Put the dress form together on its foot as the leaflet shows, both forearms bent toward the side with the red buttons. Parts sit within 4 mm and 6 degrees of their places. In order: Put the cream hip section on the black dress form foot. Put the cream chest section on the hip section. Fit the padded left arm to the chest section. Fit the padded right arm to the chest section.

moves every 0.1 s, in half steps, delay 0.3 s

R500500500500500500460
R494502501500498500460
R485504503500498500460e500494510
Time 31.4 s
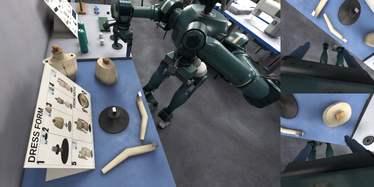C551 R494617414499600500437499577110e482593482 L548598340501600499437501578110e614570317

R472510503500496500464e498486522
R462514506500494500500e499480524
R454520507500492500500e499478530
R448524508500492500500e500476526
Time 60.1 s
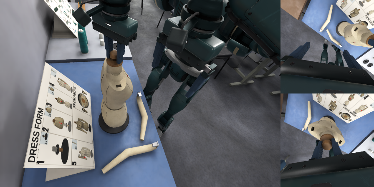C551 R492572336499600499415500553029e480527410 L531559311501600499437501578110e598531289

R502508501
R500510500
R500514500
R500498500
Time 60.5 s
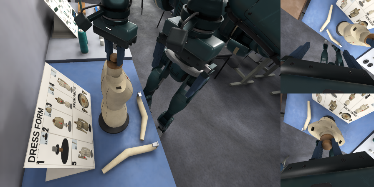C551 R493573337499600499415500553029e480528410 L532559312501600499437501578110e598531289

hold
hold
hold
hold
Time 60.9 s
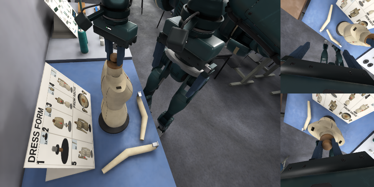C551 R493573336499600499415500553029e480528411 L531560311501600500437501578110e598531289

hold
R500500500500500500533
hold
hold
hold
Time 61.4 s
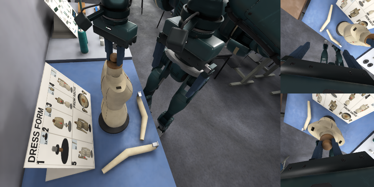C551 R493573337499600499415500553029e480528411 L531559311501600499437501578110e598531289

hold
hold
hold
hold
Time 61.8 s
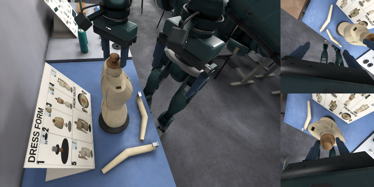C551 R493573337499600499415500553062e480528411 L532559311501600499437501578110e598531289

R500488500 L503506500502496501460
R500476503501502498500 L506514499506492502460e518500496
R503464512500504497500 L508522499510488503460e526496495
R506460525499506494500 L510526500512484504460
R507464543500512490500 L512532501513480505467
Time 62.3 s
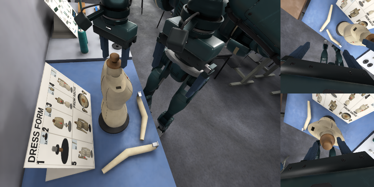C551 R492572337499600499415500553062e480527411 L532560311500600500436500577105e600532289

R510478559501518488500 L512538501518478506500
R510496566501520486500 L511538499518476506500
R512508563501520483500 L511538499518476506500
R513520555501522483500 L512538501518478506500
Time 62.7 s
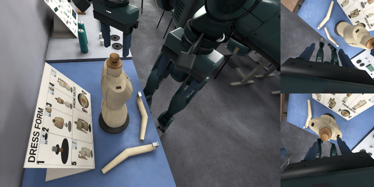C551 R494564345506600499420505560062e476525418 L534568311495599512425489566064e607535287

R513526548502522484500 L510536500516478505500
R514530544502522484500 L511536499516478505500
R514532541501522483500 L511536499518476506500
R515534539501522483500 L511536499518476506500
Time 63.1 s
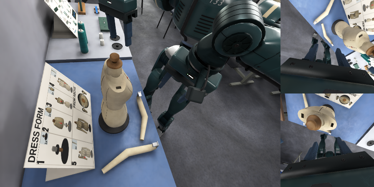C551 R497567358517599497432514572062e470530431 L536576311488597523416478549058e615541286

R513534538501522483500 L508534499516478505500
R511536534501522483500 L510534497516478505500
R511538534501520483500 L510534497518476506500
R513536533501520483500 L510534497518476506500
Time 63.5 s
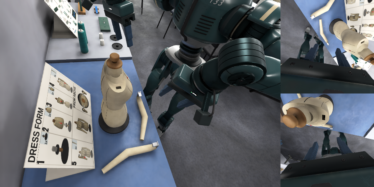C551 R500573365527596494445520581062e467536442 L538582311480593531411470533058e624546286

R514536531501522483500e498520552 L507534498515478507500
R512536530499522484500 L507534498515478507500
R512536527499522484500 L508534499518476506500
R513538523502522484500 L508534499518476506500
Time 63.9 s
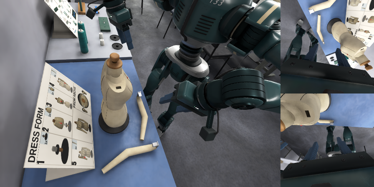C551 R502581372538592489462526589062e466542453 L540590310470587539408463513058e633549288

R514538521502522484500 L507534498518478506500
R512538520499520484500 L506534495518478506500
R512538517499522484500 L506534495516476505500
R513540515501522483500 L508534496516476505500
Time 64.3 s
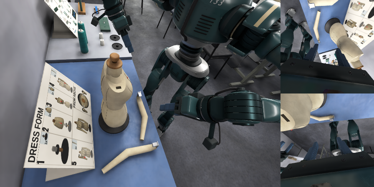C551 R505589378546587482481529594062e466547463 L542597310459580543410458492058e641551290

R513538513501522483500 L510534497516476505500
R513536510499520484500 L508534496515478507500
R514538508499522484500 L505534497517478508500
R514538508499522484500 L505534497518478506500
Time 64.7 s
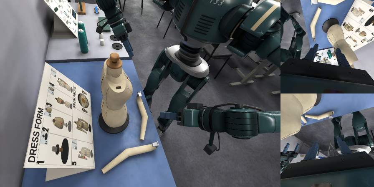C551 R508599382553580473502530595062e468553472 L543605309447572545415457468058e647553293

R512536507499522484500 L507534498518476506500
R512536504502522484500 L507534498518476506500
R512536501502522484500 L505534497516478505500
R513536500499522484500 L505532494516478505500
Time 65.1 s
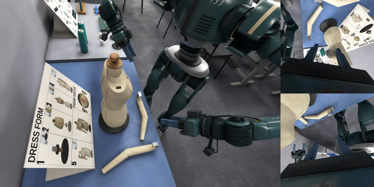C551 R511607383557574464521529593062e471557478 L544613308436563544425459449058e651554295

R513536500499522484500 L505532494518476506500
R511536499499522484500 L505532494518476506500
R511536496499522484500 L505534494515478507500
R511536496499522484500 L504534495516478505500
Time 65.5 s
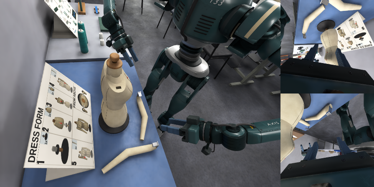C551 R514615383559567455540525588062e473561482 L546620307426554539437464431058e652555296

R512534494499520484500 L502532494516476505500
R512534494501522483500e504514501 L501532496518476506500
R513536493501522483500e504516501 L501534496518476506500
R510534490501522486500 L499532494516476505500
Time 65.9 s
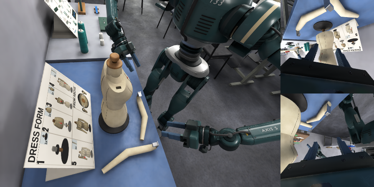C551 R516622382559560445556519581062e476565484 L546627305418547532451471418058e653559297

R511536493501522486500 L499532494516476505500
R511536493499522484500 L499532494517478508500
R511538493499522484500 L499532494517478508500
R509538492499522484500 L501532493516476505500
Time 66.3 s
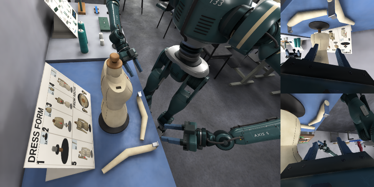C551 R519629381556554437569512572062e477569484 L546633304412541524466479408058e654566300

R510538490499520484500 L501534493516476505500
R510540490499520484500 L499538494518476506500e511558541
R510542490499522484500 L499538494518476506500e510562549
R512544491501522483500 L499540494516476505500e506560551
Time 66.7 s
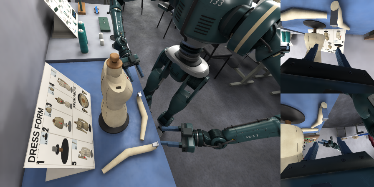C551 R521637379551547428581503559062e481577485 L547640303407534512483490402058e656576305

R510546490502522484500 L498542493515478507500e501560551
R510550487501522486500 L496546492516478505500e495562555
R511552486501522486500 L495548491516476505500e490560555
R511550486500520487500 L491550493516478505500e482556552
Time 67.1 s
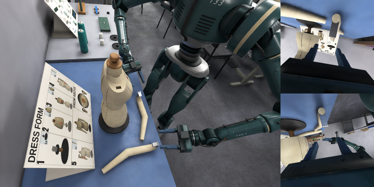C551 R523647377545541421589492546062e489588486 L547649301404529500501502400058e657589316

R509548485499516489500 L489550494513482505500e474550546
R507540488499510492500 L489542494509488505500e474538533
R506530489501508496500 L490532497506492502500
R502516494 L492516497
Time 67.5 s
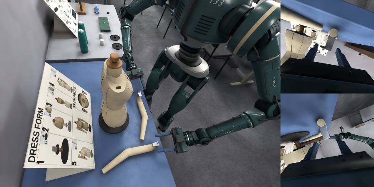C551 R525658374536537415593483532062e501600486 L545659299404525488516515402058e654601327

hold
hold
hold
L496508499500498500485
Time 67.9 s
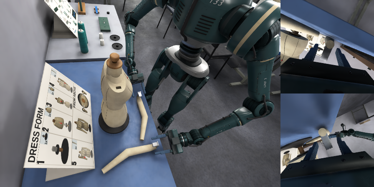C551 R526663372533536413594480527062e504603485 L543665299404524484521519404058e650605329

L487514497
L484516498
L484514498
L485514496501498498500
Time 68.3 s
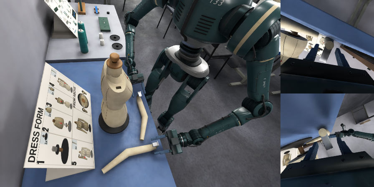C551 R526663372533536413594480527062e504603485 L542667298405524483522519404043e649606330

L487514497
L491510498
hold
hold
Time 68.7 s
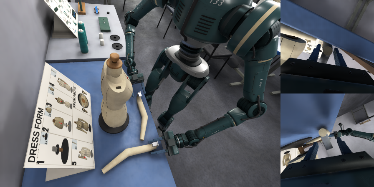C551 R526663372533536413594480527062e504603485 L539670298405525482523519405043e645608330

hold
L500500500500500500460
L500500500500500500460
L500500500500500500460
L500500500500500500490
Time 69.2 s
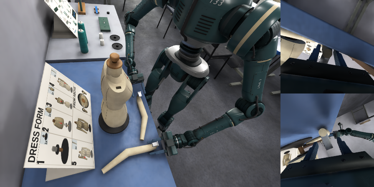C551 R526663372533536413594480527062e504603485 L539670298405525482523519405042e644609330

L500500500500500500490
L500500500500500500490
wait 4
L500486500500500497500
L500472500502500494500
L501468498503500492500
L500466500502500494500
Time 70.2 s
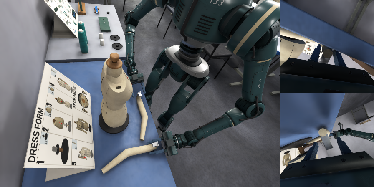C551 R526663372533536413594480527062e504603485 L539670298405525482523519405040e645608330

L500466500499500494500
L502470501499500494500
L500480500
hold
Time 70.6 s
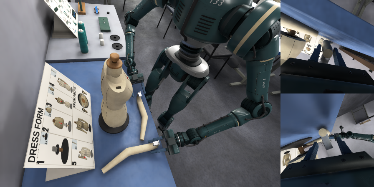C551 R526663372533536413594480527062e504603485 L539663298407531483524519405040e650604328

hold
hold
L500490503502500494500
L501476506503500490500
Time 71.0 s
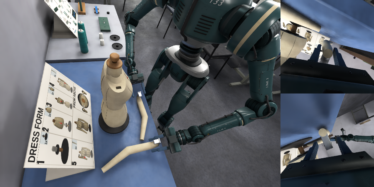C551 R526663372533536413594480527062e504603485 L539660298407533483524518405040e651603327

L502464507504502485500
L503454510503502480500
L503444512505500474500
L503438515507500472500e511456460
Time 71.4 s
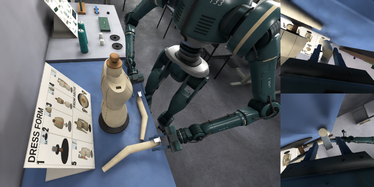C551 R526663372533536413594480527062e504603485 L539655299410540484526519405040e653600324

L504436518507502472500e503456457
L504436521507502472500
L503436522508500471500
L503438522508500471500
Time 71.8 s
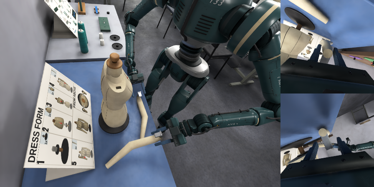C551 R526663372533536413594480527062e504603485 L540641302422561486529517406040e656591316

L503440525507500472500
L505442526505500471500
L505442529506500469500
L504442531508500471500
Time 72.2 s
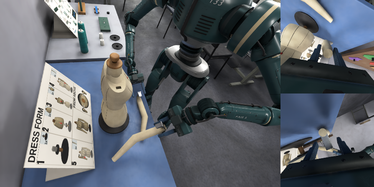C551 R526663372533536413594480527062e504603485 L540628308437577490533514407040e651584307

L501444534508500471500e428518482
L500446536508498471500e417520483
L500446538509498472500e405514485
L498446542509496472500e400498478
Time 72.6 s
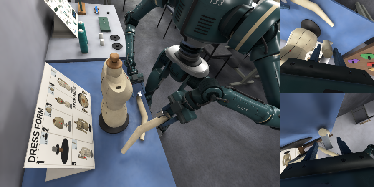C551 R526663372533536413594480527062e504603485 L541615315456590494536511407040e639585302

L494448543509494472500e398476474
L490450545509492472500e398460474
L488450551511490473500e399452480
L487452553510488475500e404450486
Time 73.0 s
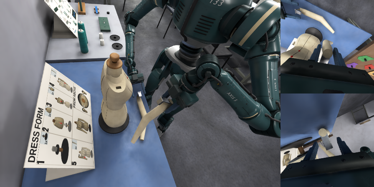C551 R526663372533536413594480527062e504603485 L541605322474597498541509409040e618585297

L483456555510486477500e411448494
L477462556510482477500e417446499
L474468556510480480500e425446505
L473472557511478483500e431444510
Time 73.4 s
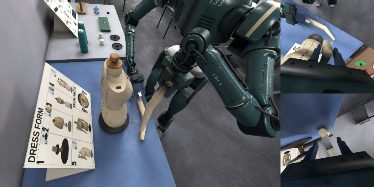C551 R526663372533536413594480527062e504603485 L538594335495600504552506414040e597574294

L471476556509476485500e441446510
L468478551508474486500e449446511
L466482547507472491500e453450514
L467484543506472492500e461458515
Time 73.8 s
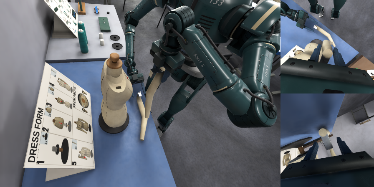C551 R526663372533536413594480527062e504603485 L532589347508599511566503425040e582562296

L466488537505472494500e465460516
L465490536505470494500e471466515
L466492534504470495500e471480518
L468492531502470497500e474486517
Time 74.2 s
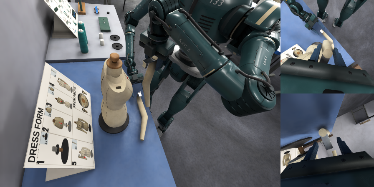C551 R526663372533536413594480527062e504604485 L526586355511598517579502439040e573552299

L468496528501470498500
L468496525501470498500
L466498524500470500500
L467498523500470500500
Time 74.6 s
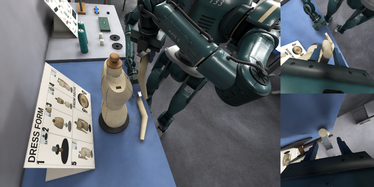C551 R526663372533536413594480527062e504603485 L518585363509597521592500461040e567549303

L467498523500470500500
L467498520502470501500
L465498516500470500500
L463500512500468500500
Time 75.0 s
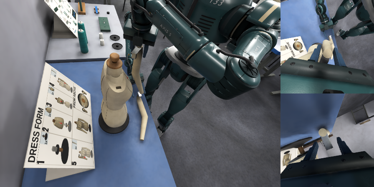C551 R526663372533536413594480527062e504603485 L512584367505597523598499480040e563548307

L460500509500468500500
L459500506499470502500
L458502502499470502500
L457504497500470500500
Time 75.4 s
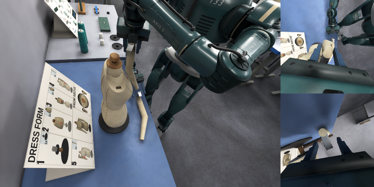C551 R526663372533536413594480527062e504603485 L503584370499597523600499507040e559547310

L453504492500470500500
L451504487500470500500
L454506482500472500500
L458506480500476500500e491492511
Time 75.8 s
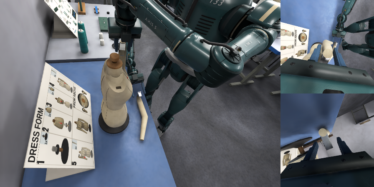C551 R526663372533536413594480527062e504603485 L494585370494597522596499529040e556547314

L464506477499482502500
L474504482499488502500
L486502489500492500500
hold
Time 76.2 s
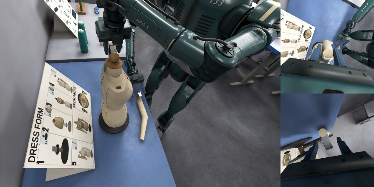C551 R526663372533536413594480527062e504603485 L485586365490597521590500544040e553546317

hold
hold
L500502497
L502506494
L503508492
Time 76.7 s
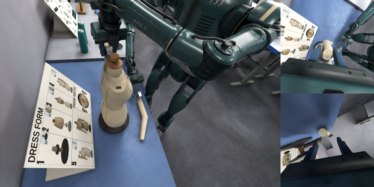C551 R526663372533536413594480527062e504603485 L484586365490597521589499546040e553546317

L502506494499502502500
hold
hold
L500500500
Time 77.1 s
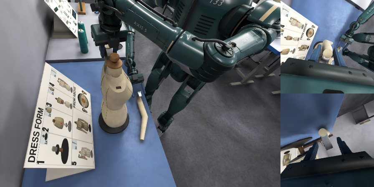C551 R526663372533536413594480527062e504603485 L484588363490597520589500546040e554547316

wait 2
L502500501
L504500501
L504504501
L500506500
L500508500
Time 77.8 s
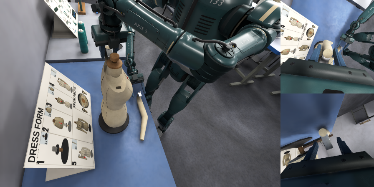C551 R526663372533536413594480527062e504603485 L485588363489597520589500545040e554547316

L500510500
L500512500
L500500500
hold
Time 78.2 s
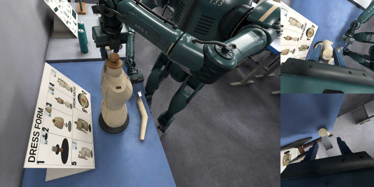C551 R526663372533536413594480527062e504603485 L485589363489597520589501545040e554547316

hold
hold
hold
hold
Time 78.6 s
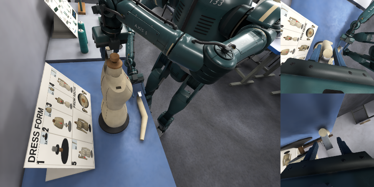C551 R526663372533536413594480527062e504603485 L485589363489597520589500545040e554547316

hold
L501500498
L501502498501498498500
L498504499
L500506500
L500504500500498500500
hold
L500502500
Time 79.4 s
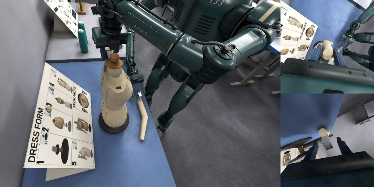C551 R526663372533536413594480527062e504603485 L485590363490597521589499546040e554548316

L500504500
L500506500
hold
L500504500
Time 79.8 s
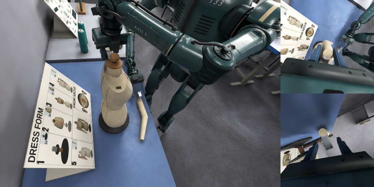C551 R526663372533536413594480527062e504603485 L485591363490597520588499547040e554548316

L500504500
L500504500
L500504500
L500504500
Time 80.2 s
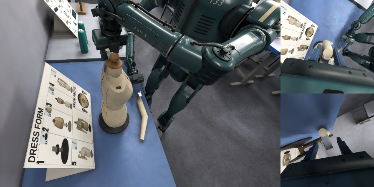C551 R526663372533536413594480527062e504603485 L485592363490597520588499547040e554549316

L500504500
L500504500
L500504500
hold
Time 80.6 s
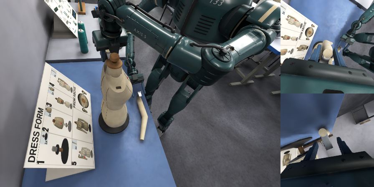C551 R526663372533536413594480527062e504603485 L485593363490597520588499547040e554549316

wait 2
L500502500
L501504498
L501508498
L500510500
